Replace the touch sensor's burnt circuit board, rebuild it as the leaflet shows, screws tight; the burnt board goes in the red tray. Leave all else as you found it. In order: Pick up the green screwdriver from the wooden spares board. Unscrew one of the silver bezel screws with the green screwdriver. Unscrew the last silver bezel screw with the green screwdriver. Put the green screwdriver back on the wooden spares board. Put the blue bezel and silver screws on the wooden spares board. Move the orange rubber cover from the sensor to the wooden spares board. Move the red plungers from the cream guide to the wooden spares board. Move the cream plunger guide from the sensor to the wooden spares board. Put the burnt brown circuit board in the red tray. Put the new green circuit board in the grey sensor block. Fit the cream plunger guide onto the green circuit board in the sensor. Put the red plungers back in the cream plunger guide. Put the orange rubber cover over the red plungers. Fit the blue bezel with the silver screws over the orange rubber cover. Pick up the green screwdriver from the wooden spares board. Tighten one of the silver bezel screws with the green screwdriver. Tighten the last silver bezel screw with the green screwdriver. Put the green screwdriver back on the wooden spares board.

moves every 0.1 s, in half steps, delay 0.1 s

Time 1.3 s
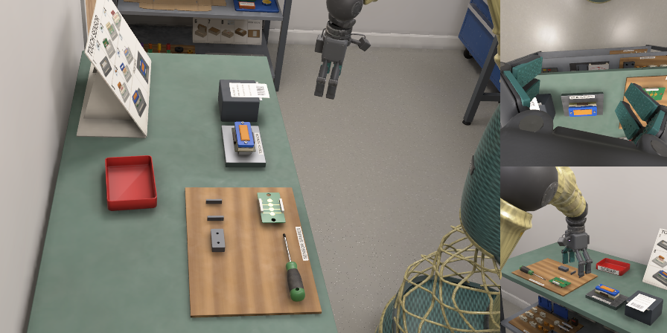C539 R567711595500600500477500403112e660617663

hold
R500496500
R500486500e500486500
R500474498e498472500
R500462498e500460500
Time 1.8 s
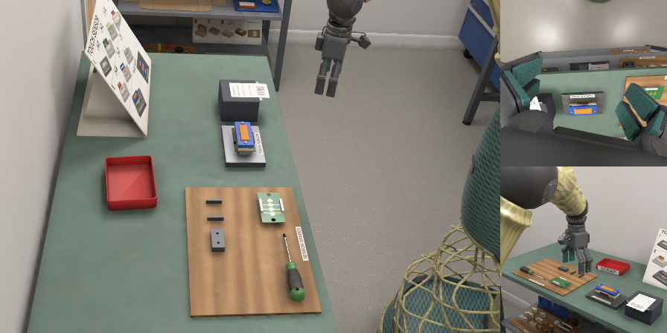C539 R567709595500600500477500403112e660616663

R500452498e502458498
R500448500e504458498
R502456500e502460500
R500460500e500460500
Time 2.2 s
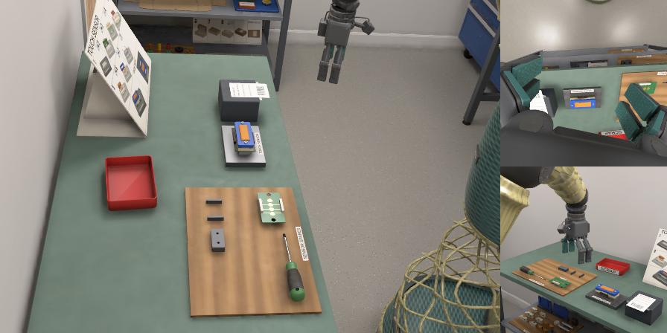C539 R567699595500600500477500403112e660607663

R500460500e500460500
R500460500e500460500
R502460498e500460500
R500460498e500460500
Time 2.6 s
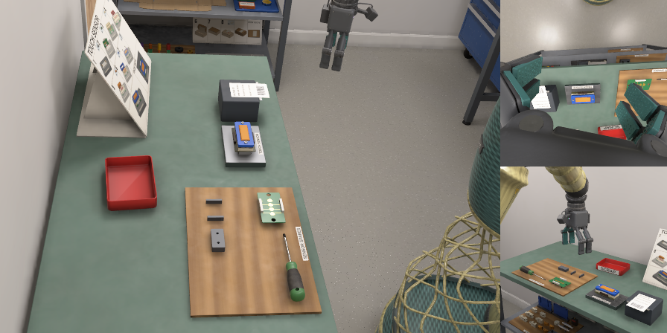C539 R567690595500600500477500403112e660598663

R500462500e500460500
R500462500e500460500
R500460500e500460500
R500460500e500460500
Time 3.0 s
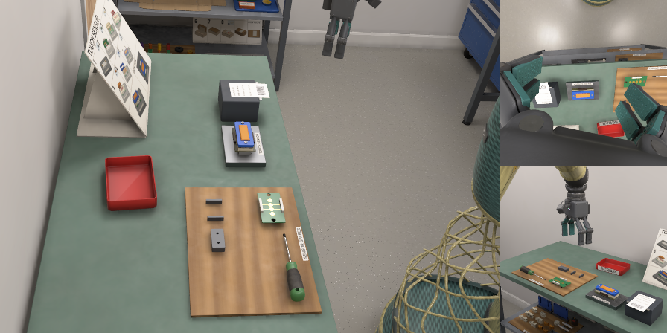C539 R567680595500600500477500403112e660587663

R500464498e498460500
R500472498e496462502
R500482500e496474502
R500494500
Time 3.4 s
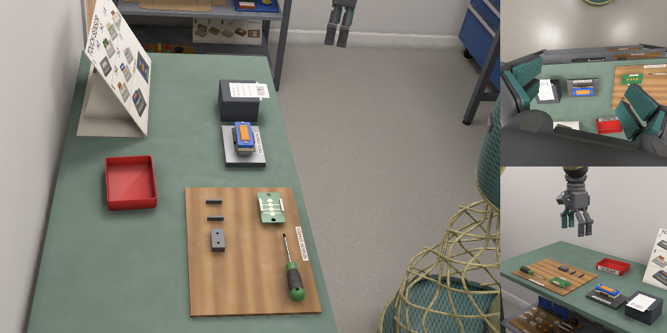C539 R567674595500600500477500403112e660579663

hold
hold
hold
hold
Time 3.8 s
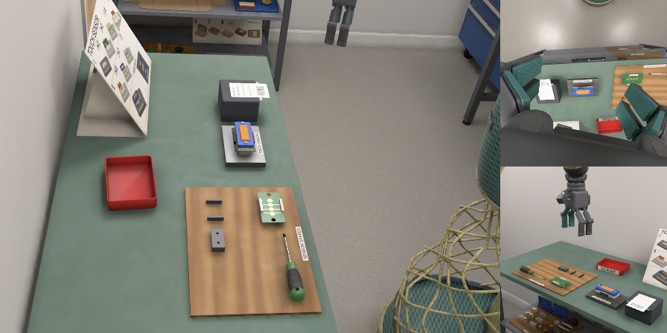C539 R567674595500600500477500403112e660580663

B500500502
B502500508
B504500518
B505500528
R498500496 B506500538
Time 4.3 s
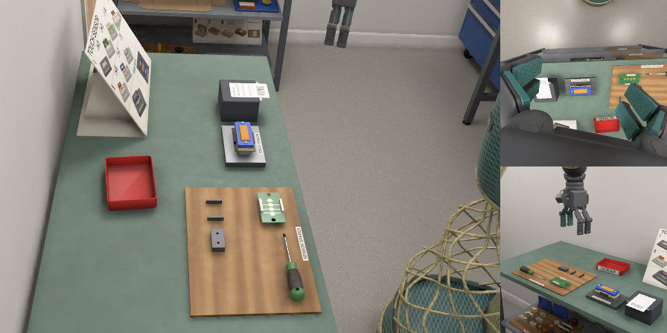C539 R565674589500600500481500402112e653580660

B508500547
B510501555
R498500498 B512501562
B513501567
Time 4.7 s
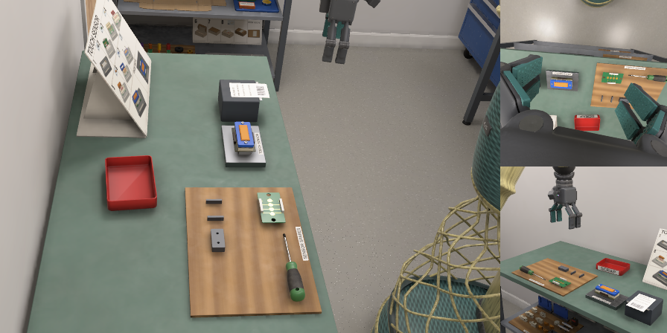C539 R560674565500600500496500400112e635579648

R500500496 B513501572
B514501576
B514501578
B514501579
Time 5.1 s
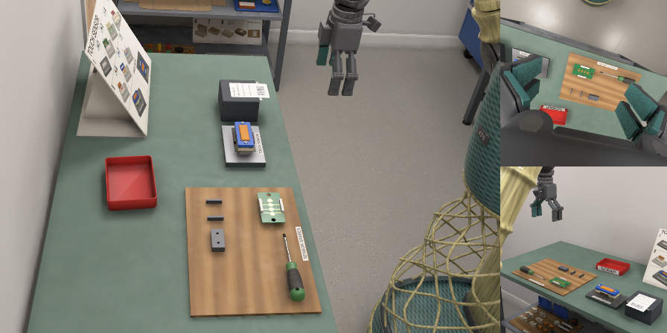C539 R559674530500600500518500402112e613579626

B515501578
B515501577
B513501574
B512501570
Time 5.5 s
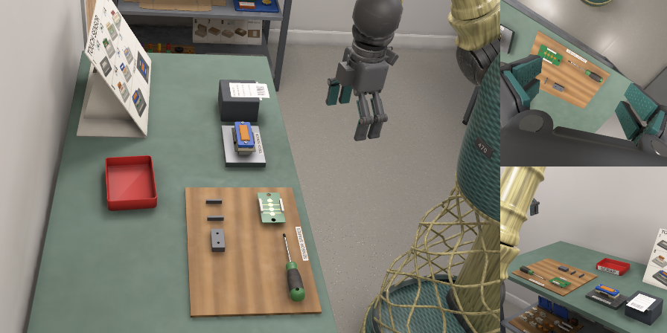C539 R564674497500600500538500408112e600579606

B512501565
B511501558
R498500500 B509501549
B508501541
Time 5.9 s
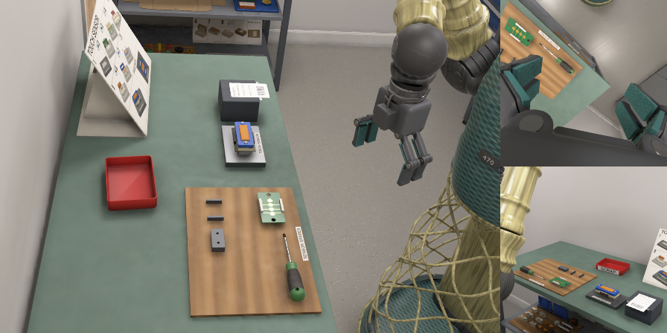C539 R578674465500600501557501418112e588579577

R502498504 B506500532
B504500522
B502500513
R498498504
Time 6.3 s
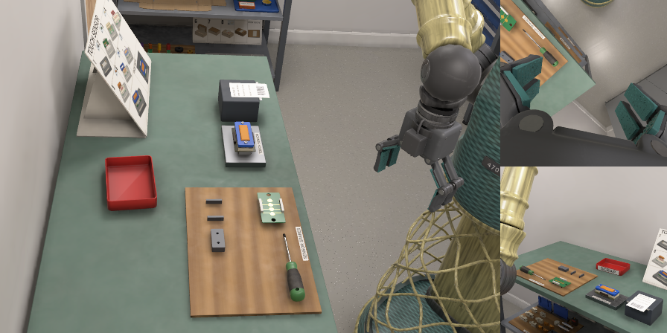C539 R585674454500600501564501423112e586579569

hold
hold
R502500498
hold
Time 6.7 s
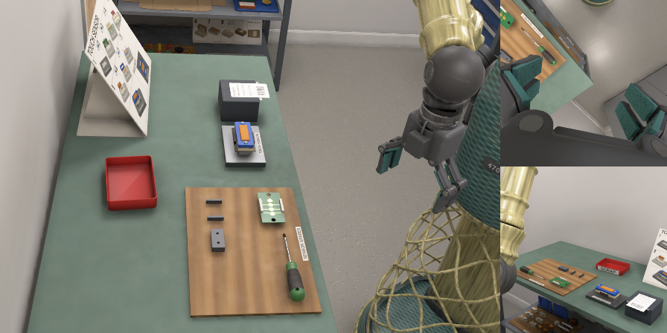C539 R585674453500600500565500424112e586579568

hold
hold
R496508502504496500500
R490518505510492501460
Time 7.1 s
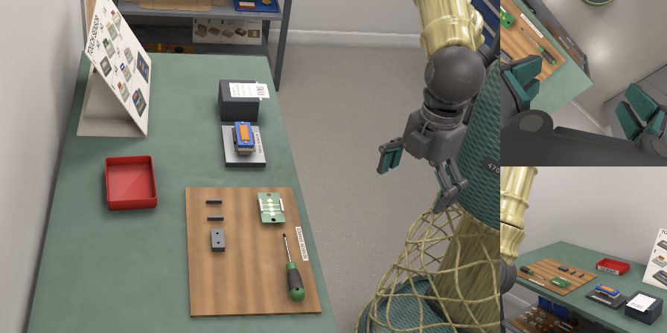C539 R585674453500600501565501424112e586580567

R479536511520484499460
R469550514528478500460
R461562517534474498460
R457568519538470499500e469544432
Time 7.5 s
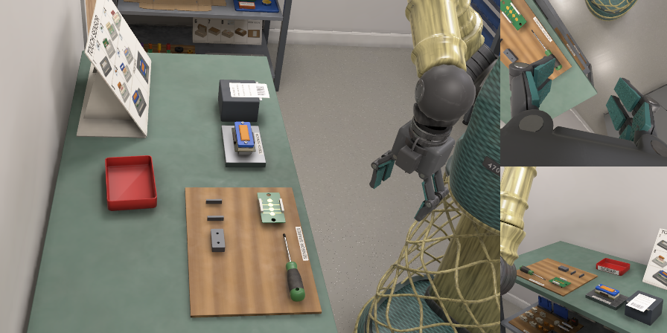C539 R580682456499599517575512434061e582585558

R456570521540470497500e467552428
R456568521541470493500
R456570521541472491500
R456572521541472489500
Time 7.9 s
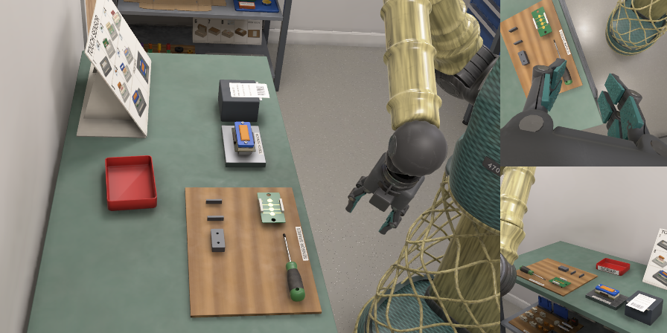C539 R570698460496589545588525459061e575597542

R456570521543472487500e473570428
R454568521541474487500e473574432
R456570521541476485500e487570429
R458568521541478483500e512558419
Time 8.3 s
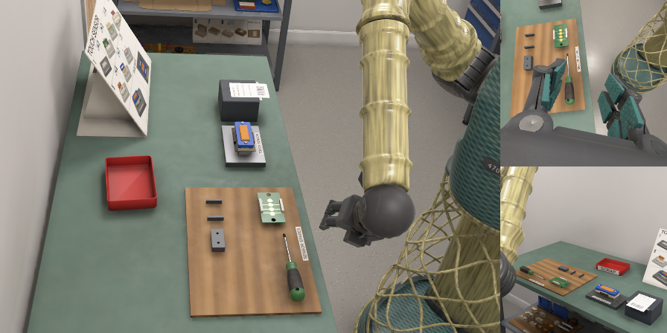C539 R561711464493575566595525482061e571608531

R459566519541480481500e530554410
R459564517540482479500e536558408
R461562517537484481500e530564420
R465554516533486482500e523562433
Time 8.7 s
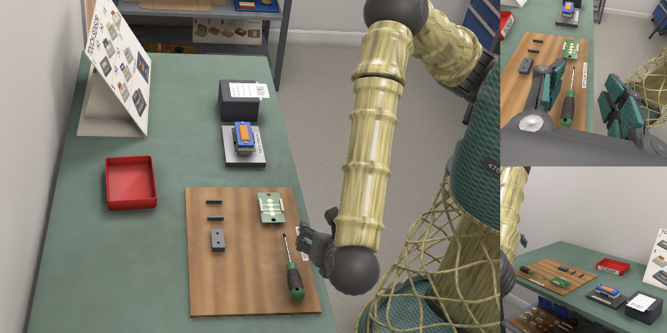C539 R551728469491549587599510504061e576625509

R475538512525490488500e519546451
R485522507515494493500e516528467
R494508504
R498502502502498500500
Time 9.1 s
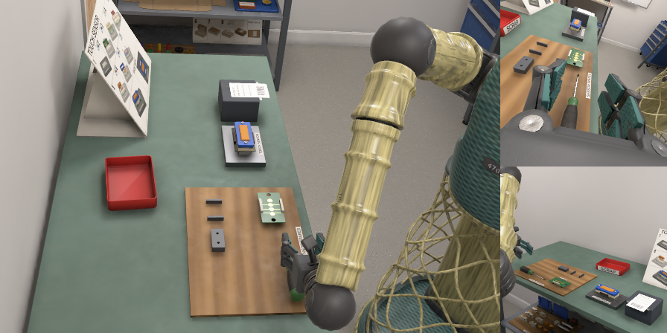C539 R546735471490535593599500511061e579633501

hold
hold
R502512500
R502530500
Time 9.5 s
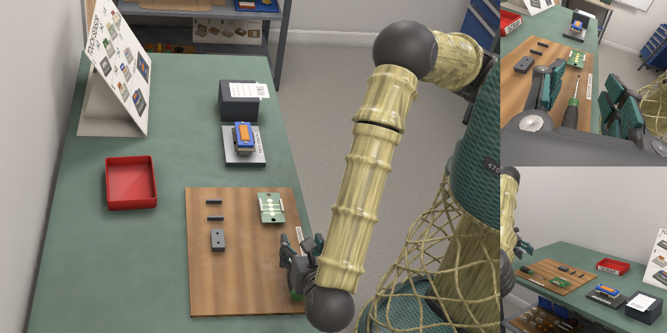C539 R546735471489535593599500511061e579633501

R502552500
R502568500
R502570500
R502562500e487544489
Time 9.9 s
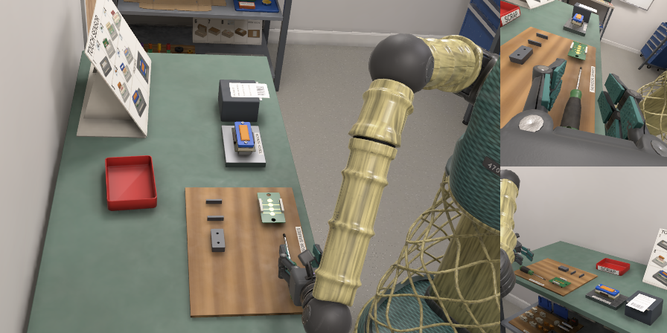C539 R546748471490534593599500511061e578643497

R502548500
R500534500498500500500
R500520500
R500510500
